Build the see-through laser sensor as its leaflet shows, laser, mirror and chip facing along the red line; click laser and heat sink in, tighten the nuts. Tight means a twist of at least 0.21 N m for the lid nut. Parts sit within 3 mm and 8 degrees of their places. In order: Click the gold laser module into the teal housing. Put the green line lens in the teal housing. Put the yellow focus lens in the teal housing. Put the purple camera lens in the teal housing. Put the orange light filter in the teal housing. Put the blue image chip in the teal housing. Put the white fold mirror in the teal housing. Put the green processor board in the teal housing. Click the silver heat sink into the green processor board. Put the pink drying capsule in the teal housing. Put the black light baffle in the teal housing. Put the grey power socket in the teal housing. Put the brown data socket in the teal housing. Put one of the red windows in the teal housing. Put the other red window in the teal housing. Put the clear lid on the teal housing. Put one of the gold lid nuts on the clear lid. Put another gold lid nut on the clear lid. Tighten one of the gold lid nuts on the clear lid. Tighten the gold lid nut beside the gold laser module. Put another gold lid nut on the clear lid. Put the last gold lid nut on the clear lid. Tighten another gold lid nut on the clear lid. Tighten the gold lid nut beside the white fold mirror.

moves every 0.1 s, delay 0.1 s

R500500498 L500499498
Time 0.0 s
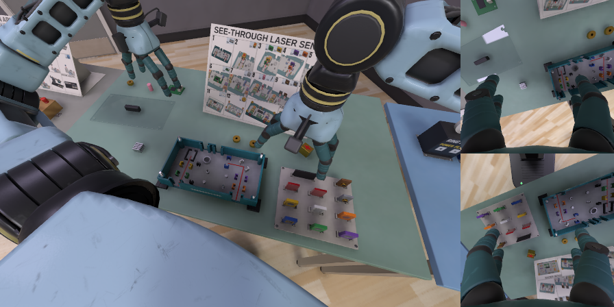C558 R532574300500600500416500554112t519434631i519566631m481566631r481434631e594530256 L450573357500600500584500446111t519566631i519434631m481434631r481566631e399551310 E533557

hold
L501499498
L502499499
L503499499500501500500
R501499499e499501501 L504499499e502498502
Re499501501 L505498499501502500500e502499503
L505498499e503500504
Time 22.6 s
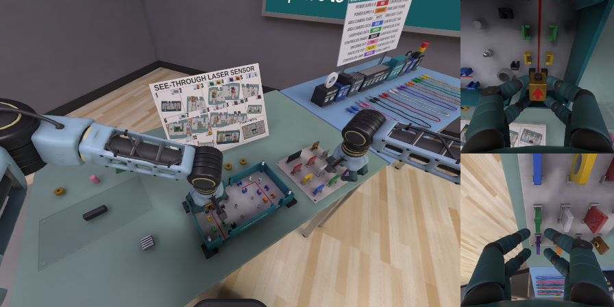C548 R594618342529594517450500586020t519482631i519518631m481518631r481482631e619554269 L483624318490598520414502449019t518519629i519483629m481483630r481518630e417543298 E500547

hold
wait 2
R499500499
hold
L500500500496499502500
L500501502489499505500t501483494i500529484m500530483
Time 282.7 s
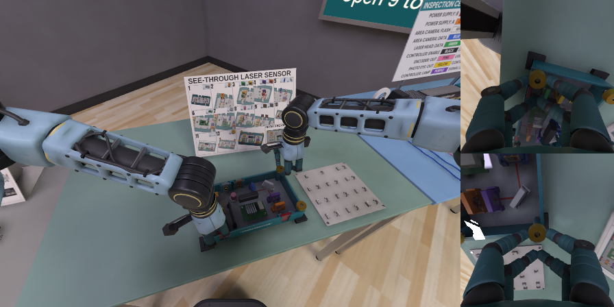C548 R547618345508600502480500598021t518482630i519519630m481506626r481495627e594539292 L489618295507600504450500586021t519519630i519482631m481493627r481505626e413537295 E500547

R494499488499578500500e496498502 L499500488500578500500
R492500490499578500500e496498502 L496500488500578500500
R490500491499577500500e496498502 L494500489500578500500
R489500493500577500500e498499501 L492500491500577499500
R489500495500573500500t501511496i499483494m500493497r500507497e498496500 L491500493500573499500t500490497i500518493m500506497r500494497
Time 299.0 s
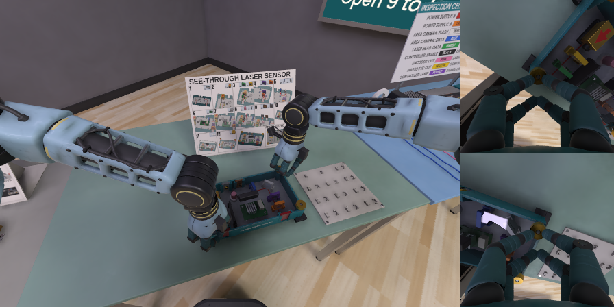C547 R545616342504600496580499560010t517488629i519515629m481506628r481493628e595539294 L490616292506600497559499581010t520514629i519488629m481495628r481505628e415536297 E500547

R503496501497489498500t501503500i500492499m500499500r500501500 L501498502498490499500t499490497i500515494m500508496r500492496
R502491500498491499500t501496501i500501501m500509502r500491502 L501492501498491499500t499501500i500501500m500494501r500506501
R501484499t500489501i500510502m500517503r500483503 L500486500t500510502i500489502m500482504r500518504
R503478497500497500500t500492501i500508502m500513503r500487503 L498479500t500509502i500491501m500485503r500515503
R513469492t500484500i500518501m500520501r500481501 L487469503t500518501i500480501m500477502r500523502
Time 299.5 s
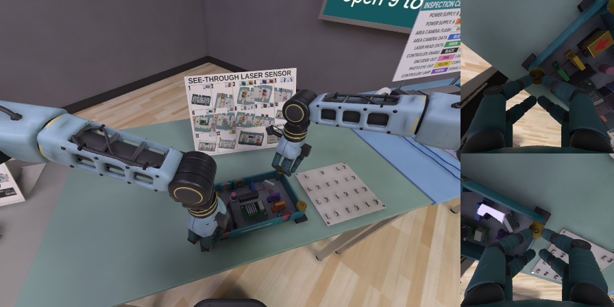C548 R546614341506600494573500569016t519483630i519515630m481513630r481486629e595538291 L490614290507600496549501587013t518516630i519486630m481489629r481511629e413535294 E500547

R525461487t500482500i500520500m500521500r500480500e520483481 L474462509t500519501i500480501m500479501r500521501
R532459485m500517500r500483500 L468459512t500515500m500483500r500517500
R532461485r500490500 L467462512i500491500e466490473
R527468487i500504500 L472468510
R522474489 L478474509
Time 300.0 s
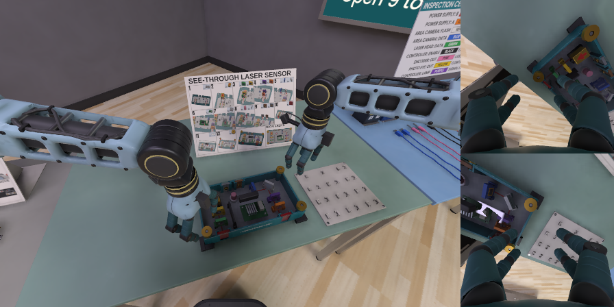C547 R555599337506600495572500570059t519462631i519538631m481538631r481463631e603532284 L481600294508600496548500588059t518538631i519463631m481463631r481537631e402531286 E500547

R514484493 L486484506
hold
hold
hold
hold
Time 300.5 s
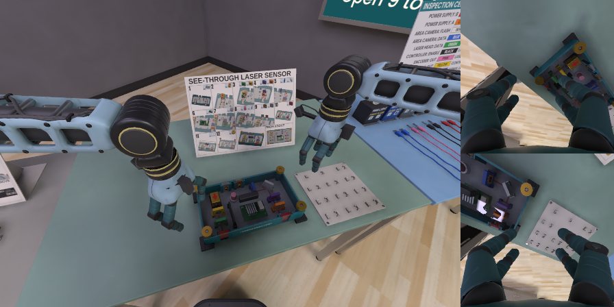C547 R561593335506600494572500570061t519461631i519539631m481539631r481461631e607531279 L475593297508600495548500588062t518539631i519461631m481461631r481539631e397530281 E500547

hold
hold
hold
hold
hold
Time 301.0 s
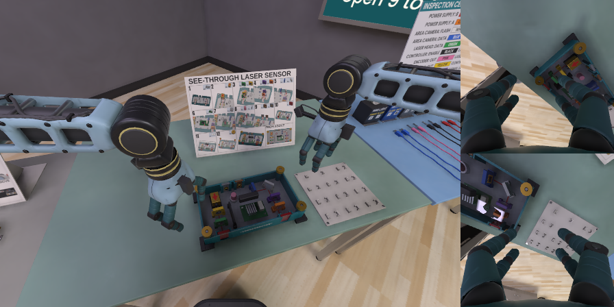C547 R561593335506600494572500570061t519461631i519539631m481539631r481461631e607530280 L475593297507600495548500588062t518539631i519461631m481461631r481539631e397530281 E500547

hold
hold
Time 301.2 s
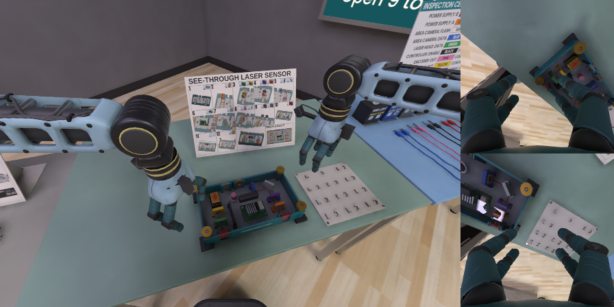C548 R561593335506600494572500570061t519461631i519539631m481539631r481461631e607530279 L475593297507600495548500588062t518539631i519461631m481461631r481539631e397530281 E500547

hold
hold
hold
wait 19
R500499499
done
